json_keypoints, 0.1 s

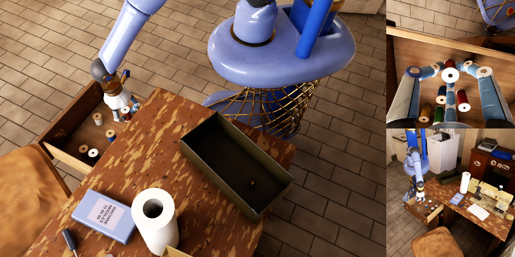R 562 93 57, -10 -10 -99, -46 89 -4, 28, tips 0 -22 146, 18 10 146, -19 11 146. Camera 521 802 978, -16 -52 -84, -96 29 0
{"arm": {"points": [573.9, 104.7, 175.3, 572.8, 71.6, 57.5, 550.8, 113.9, 55.5], "thumb": [0.0, -22.3, 146.5], "index": [18.4, 10.1, 146.4], "middle": [-19.4, 11.0, 146.3]}}

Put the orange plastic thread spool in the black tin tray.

{"arm": {"points": [574.2, 104.8, 196.0, 569.4, 78.4, 77.9, 554.4, 107.3, 76.6], "thumb": [0.0, -19.3, 144.7], "index": [14.2, 7.5, 144.5], "middle": [-15.4, 8.9, 144.6]}}
